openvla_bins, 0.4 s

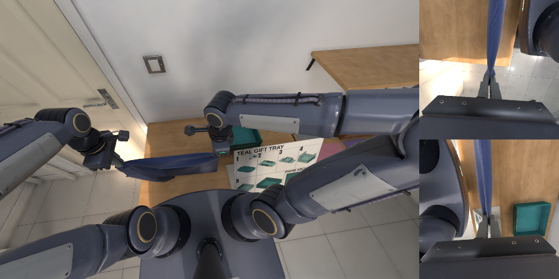R 28 46 532, 0 53 85, -14 -84 52, 5. L -320 82 506, 0 53 85, 14 84 -52, 4. Base. Head -8 58. Camera 808, 0 -53 -85

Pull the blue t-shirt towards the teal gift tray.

129 132 114 128 128 128 16 129 132 115 128 128 128 0 128 128 128 128 128
